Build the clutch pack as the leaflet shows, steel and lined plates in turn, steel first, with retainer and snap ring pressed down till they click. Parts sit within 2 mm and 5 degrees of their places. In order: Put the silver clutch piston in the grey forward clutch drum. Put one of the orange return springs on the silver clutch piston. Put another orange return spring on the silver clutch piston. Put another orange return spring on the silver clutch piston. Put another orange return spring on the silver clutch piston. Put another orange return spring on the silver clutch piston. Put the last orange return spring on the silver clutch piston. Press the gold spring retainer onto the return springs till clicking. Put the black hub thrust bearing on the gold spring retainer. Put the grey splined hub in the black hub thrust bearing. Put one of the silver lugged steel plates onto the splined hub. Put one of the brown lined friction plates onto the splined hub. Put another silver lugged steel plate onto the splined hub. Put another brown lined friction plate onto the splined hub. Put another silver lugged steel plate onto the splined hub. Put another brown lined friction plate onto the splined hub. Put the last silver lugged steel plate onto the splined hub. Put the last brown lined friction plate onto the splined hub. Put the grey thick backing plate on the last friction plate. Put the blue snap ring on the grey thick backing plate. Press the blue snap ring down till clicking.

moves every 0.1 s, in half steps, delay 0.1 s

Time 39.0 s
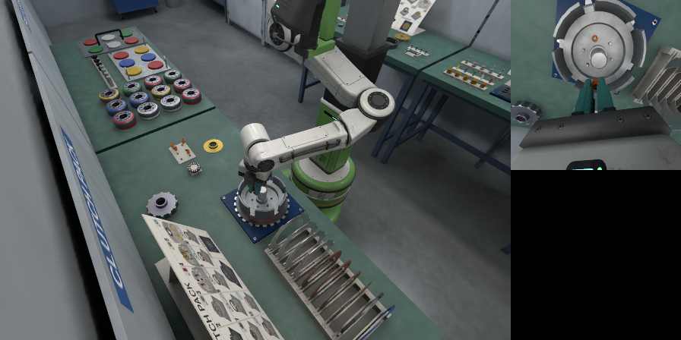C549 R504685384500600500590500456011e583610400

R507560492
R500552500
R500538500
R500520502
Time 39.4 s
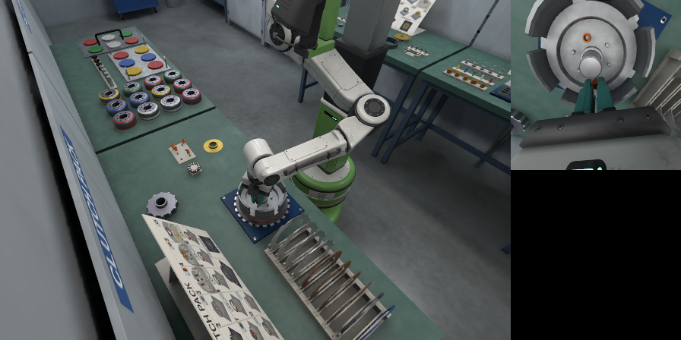C549 R505696382500600500591500458011e583617403

hold
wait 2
R500500500
R500504500
R500508500
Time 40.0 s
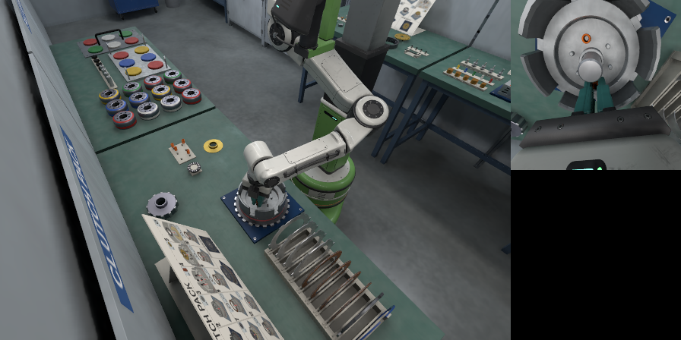C549 R506698382500600500591500458011e583618403

R498510502
R498510502
R500510500
R500512500
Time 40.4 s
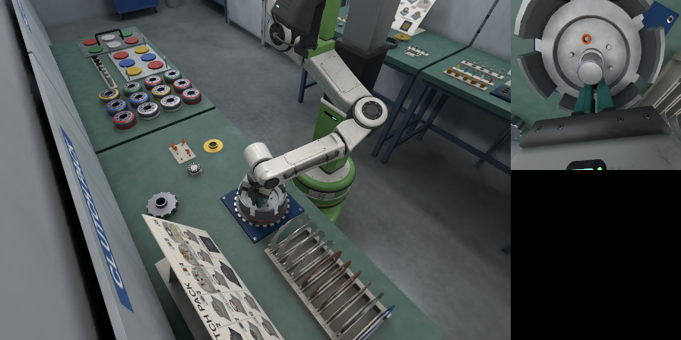C549 R506699383501600500591500458011e582619403

R500508500
R500506500
hold
hold
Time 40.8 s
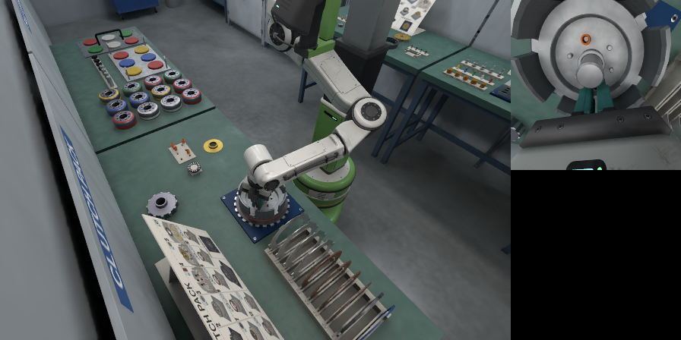C549 R506702383500600500591500458011e582620404

hold
R500500500500500500510
R500500500500500500508
hold
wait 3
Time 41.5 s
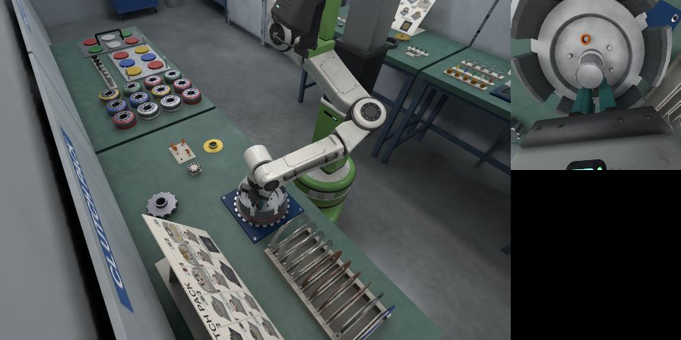C549 R506702383500600500591500458019e582620404

hold
hold
R500486500
R500470500
R500450500e508468492
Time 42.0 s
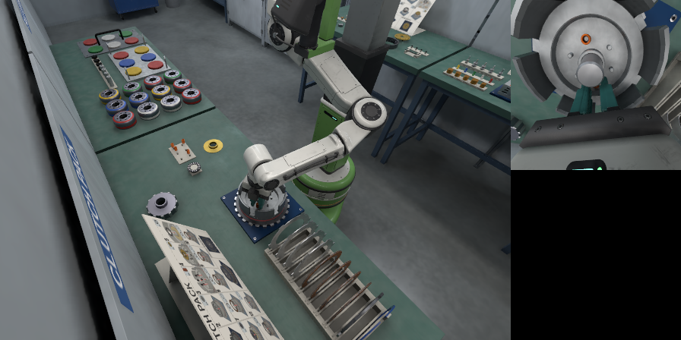C549 R506700383500600500591500458019e582620404

R498438502e510462490
R495432505500506500500e508460488
R487434513500514500500e503464487
R467442534500524500500e483470477
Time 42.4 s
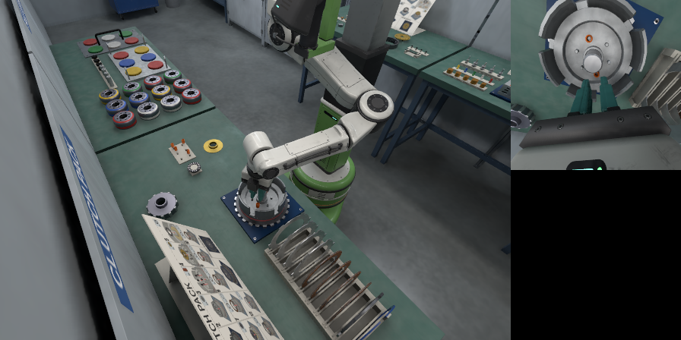C549 R505687383500600500590500456019e584613402

R445456557500532500500e462482467
R430470573500536500500e442490460
R423480579500538500500
R420490581500538500500
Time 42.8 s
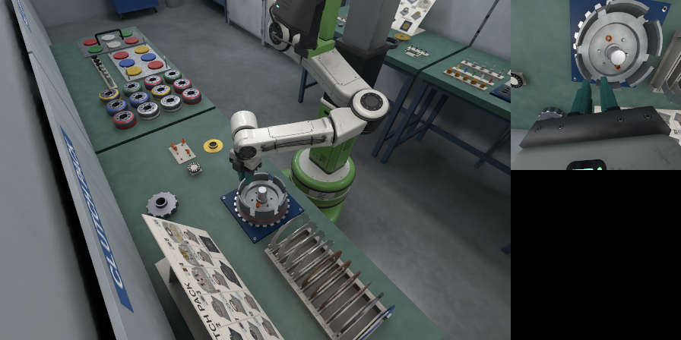C549 R493679395500600499577500436019e577609396

R420498583502538500500
R420500581502540500500
R420504581500540500500e389514469
R420506581500540500500e382510475
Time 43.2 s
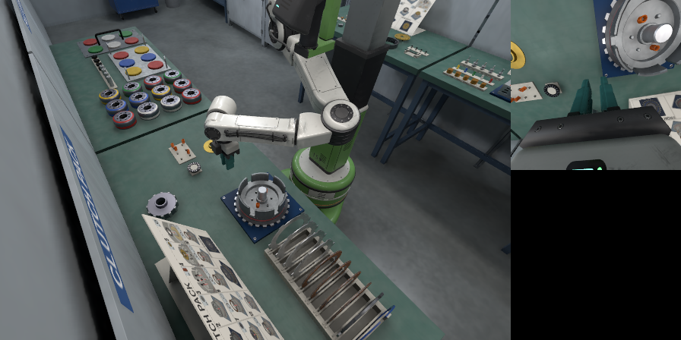C549 R476678412500600500556500417019e558611387

R420508583500538500500
R420508581500538502500
R422512581500538502500
R422516581500540500500
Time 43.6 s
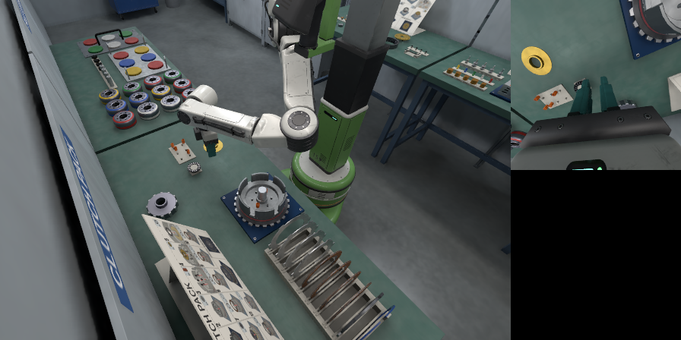C549 R460680429500600500531500405019e532615384

R422520581500540500500e376512521
R422524581500538502500e382512530
R425532576500538502500e392516538
R430544573500538500500e401522544
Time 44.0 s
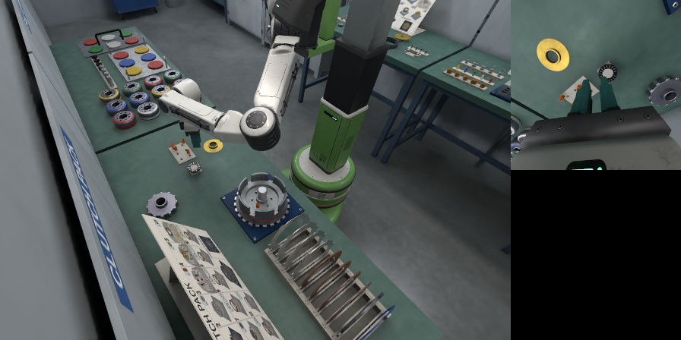C549 R444685446500600500504500400019e506618388

R435554566500538500500e414524548
R450566552500534502500e438528544
R465572536500526502500e461530537
R484562518500514502500
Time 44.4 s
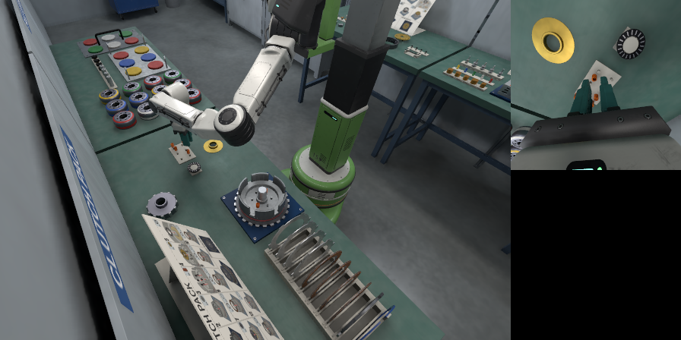C549 R431697458500600500478500402019e488623398

R493542506
R500520500
R500506500500500500500
hold
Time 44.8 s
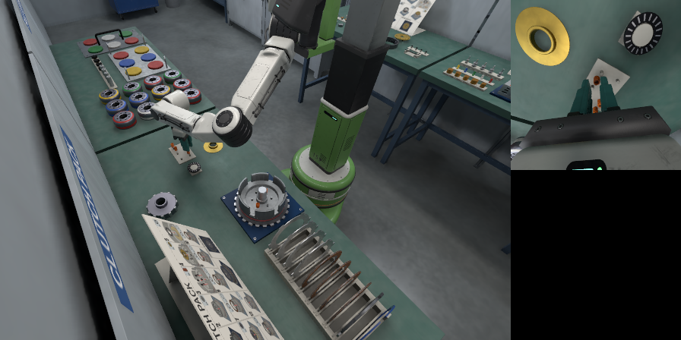C549 R430705459500600500474500403019e486627402

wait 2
R502500500
R502504500
R500508500
R500510498
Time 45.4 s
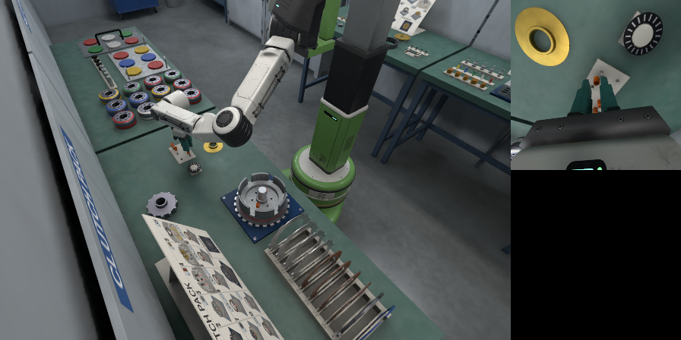C549 R430705459500600500474500403019e486627402

R500510498
R500508500
R500508500
R500510500
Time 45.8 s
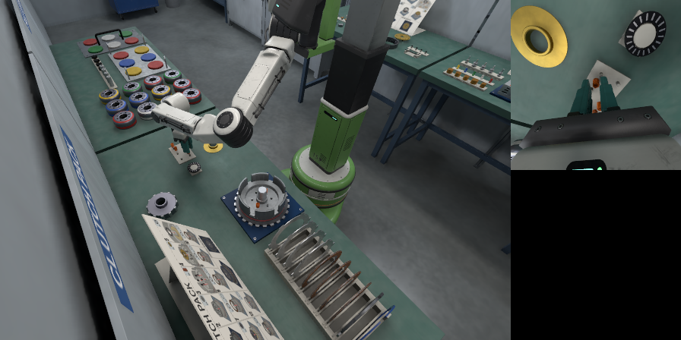C549 R430707459500600500474500403019e486628402

R502510500500500500481
R502508500
R500504500
hold
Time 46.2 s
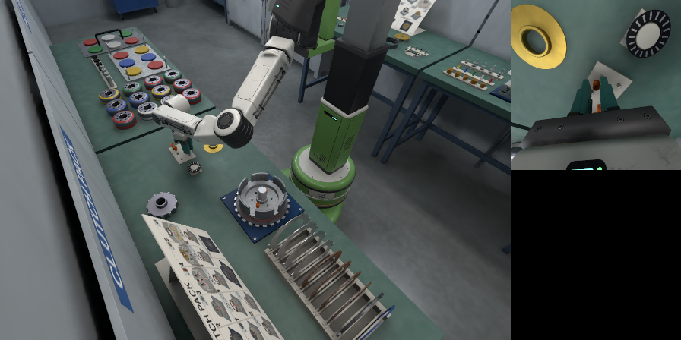C549 R430709459500600500474500403019e487629403

hold
hold
hold
hold
R500486500
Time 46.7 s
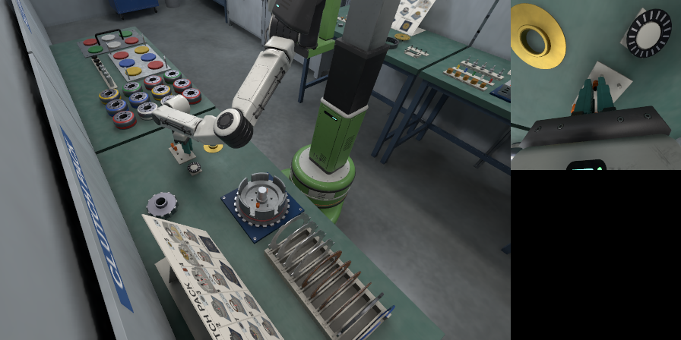C549 R430710459500600500474500403011e487630403

R502470500
R507452494500498500500
R518444488500496500500e513470475
R542446468500494500500e538466461
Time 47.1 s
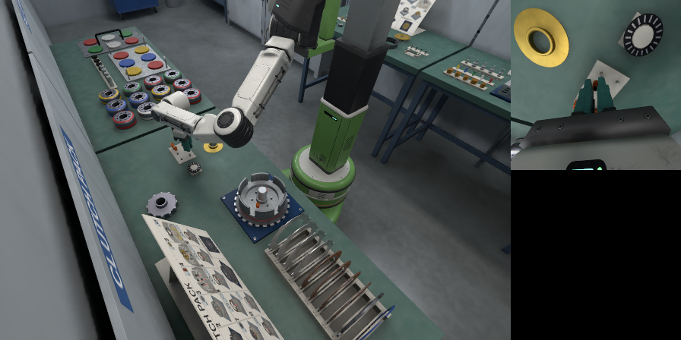C549 R430704459500600500475500403011e487627401

R567452450500492500500e569468450
R583462439500490500500e593472447
R588468435500490498500e604474450
R592474433502490498500e610472459
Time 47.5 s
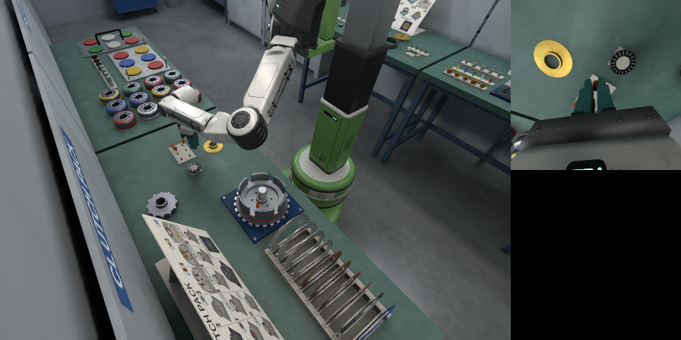C549 R442694450499600500480500402011e500621392

R591476431502490498500e617468464
R591478431500490498500e621464471
R592478433500490500500e625458480
R592478433500490500500
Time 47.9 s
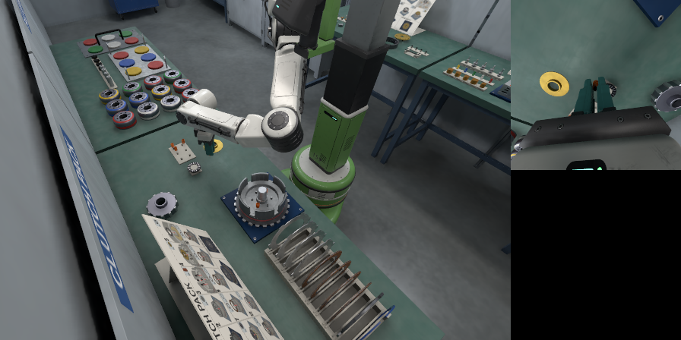C549 R461689436500600500487500401011e524614384

R590478433500490498500
R590478433500490498500
R591478431500490500500
R592480433500490500500e636478541
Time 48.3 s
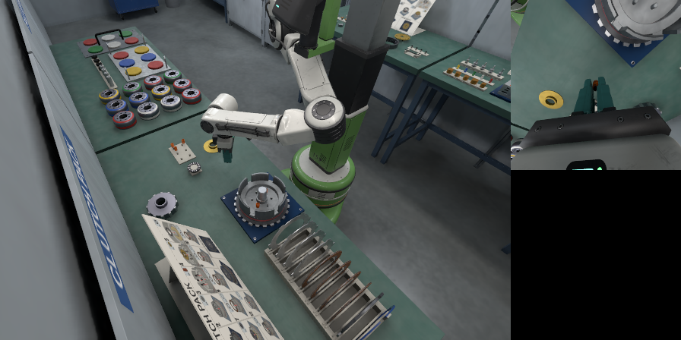C549 R480685422500600500494500400011e551605384

R592484433500490500500e631484553
R592488433500490500500
R591490431500490498500
R589498431500490498500
